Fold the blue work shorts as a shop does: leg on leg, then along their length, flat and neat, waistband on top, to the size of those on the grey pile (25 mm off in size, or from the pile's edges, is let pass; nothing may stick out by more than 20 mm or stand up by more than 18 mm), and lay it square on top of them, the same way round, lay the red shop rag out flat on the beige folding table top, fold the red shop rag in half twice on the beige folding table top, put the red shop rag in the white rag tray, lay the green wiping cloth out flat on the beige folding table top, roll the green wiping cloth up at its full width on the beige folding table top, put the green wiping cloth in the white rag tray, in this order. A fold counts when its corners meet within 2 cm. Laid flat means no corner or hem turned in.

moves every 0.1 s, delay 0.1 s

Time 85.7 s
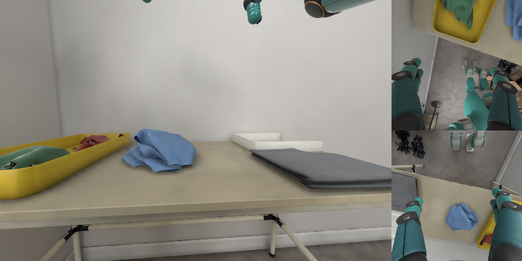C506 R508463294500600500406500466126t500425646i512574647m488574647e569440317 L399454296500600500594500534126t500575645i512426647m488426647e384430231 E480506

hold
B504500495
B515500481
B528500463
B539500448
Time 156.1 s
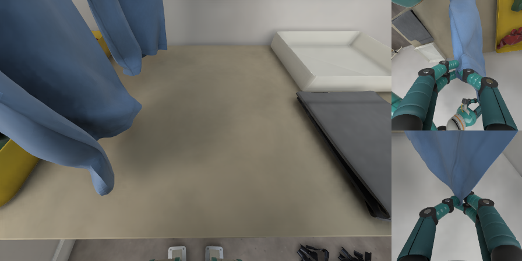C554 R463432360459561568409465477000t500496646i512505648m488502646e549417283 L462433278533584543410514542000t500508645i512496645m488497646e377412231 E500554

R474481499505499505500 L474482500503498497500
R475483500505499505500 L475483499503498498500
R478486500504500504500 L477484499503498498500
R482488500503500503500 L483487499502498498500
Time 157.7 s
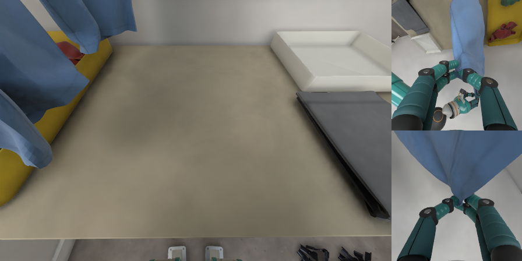C554 R446421359453549573413459472000t500496646i512505648m488502646e532417278 L445421278536579550409517538000t500508645i512496645m488497646e371420221 E500554

hold
hold
hold
hold
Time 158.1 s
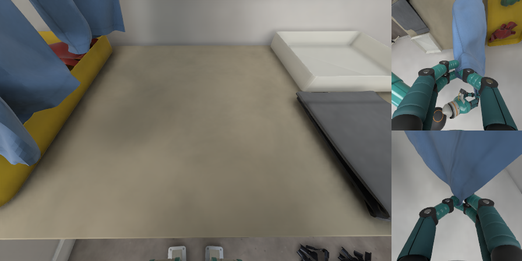C554 R446421359453549573413459472000t500496646i512505648m488502646e532417278 L445421278536579550409517538000t500508645i512496645m488497646e371420221 E500554

hold
hold
hold
hold
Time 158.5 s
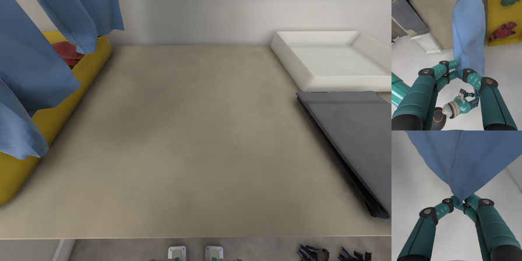C554 R446421359453549573413459472000t500496646i512505648m488502646e532417278 L445421278536579550409517538000t500508645i512496645m488497646e371420221 E500554

hold
hold
hold
hold
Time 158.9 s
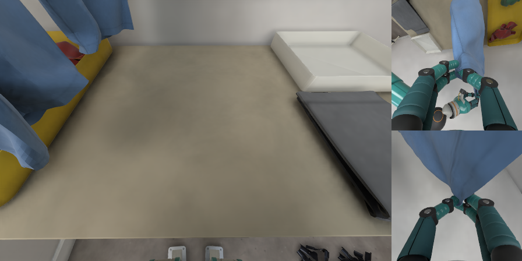C554 R446421359453549573413459472000t500496646i512505648m488502646e532417278 L445421278536579550409517538000t500508645i512496645m488497646e371420221 E500554

hold
hold
hold
hold
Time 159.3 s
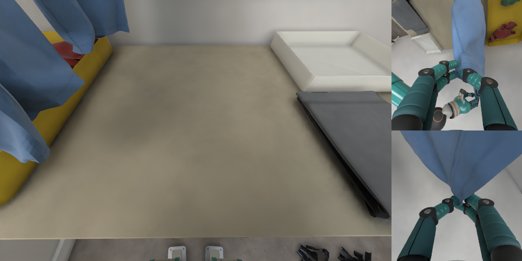C554 R446421359453549573413459472000t500496646i512505648m488502646e532417278 L445421278536579550409517538000t500508645i512496645m488497646e371420221 E500554

hold
hold
hold
hold
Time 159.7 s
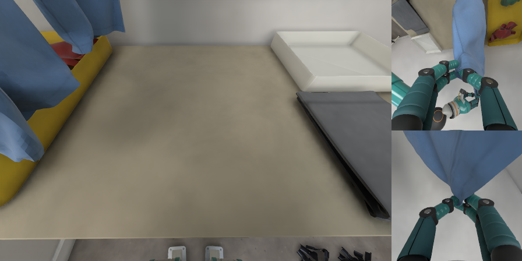C554 R446421359453549573413459472000t500496646i512505648m488502646e532417278 L445421278536579550409517538000t500508645i512496645m488497646e371420221 E500554

hold
hold
hold
hold
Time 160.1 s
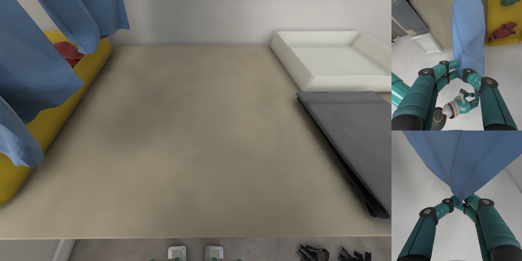C554 R446421359453549573413459472000t500496646i512505648m488502646e532417278 L445421278536579550409517538000t500508645i512496645m488497646e371420221 E500554

hold
hold
hold
hold
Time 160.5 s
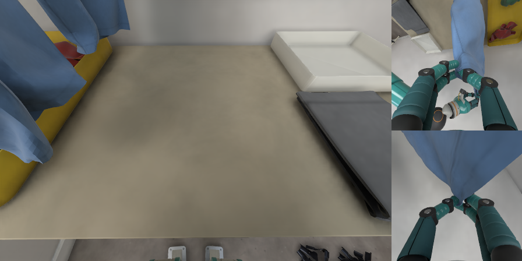C554 R446421359453549573413459472000t500496646i512505648m488502646e532417278 L445421278536579550409517538000t500508645i512496645m488497646e371420221 E500554

hold
hold
hold
hold
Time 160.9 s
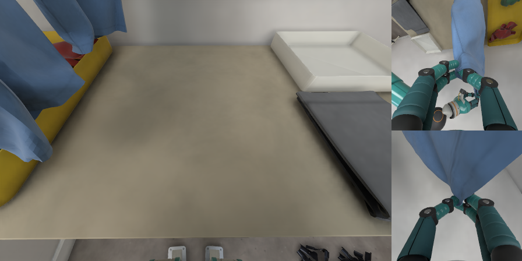C554 R446421359453549573413459472000t500496646i512505648m488502646e532417278 L445421278536579550409517538000t500508645i512496645m488497646e371420221 E500554

hold
hold
hold
hold
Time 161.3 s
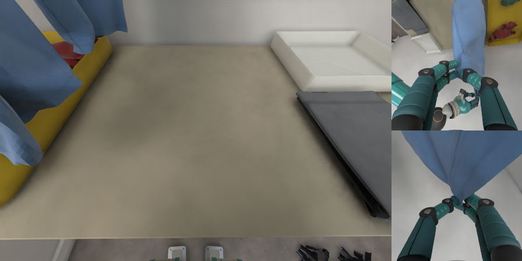C554 R446421359453549573413459472000t500496646i512505648m488502646e532417278 L445421278536579550409517538000t500508645i512496645m488497646e371420221 E500554

hold
hold
hold
hold
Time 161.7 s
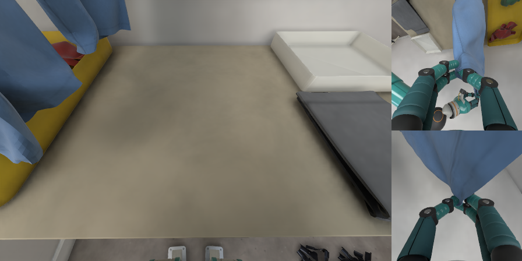C554 R446421359453549573413459472000t500496646i512505648m488502646e532417278 L445421278536579550409517538000t500508645i512496645m488497646e371420221 E500554

hold
hold
hold
hold
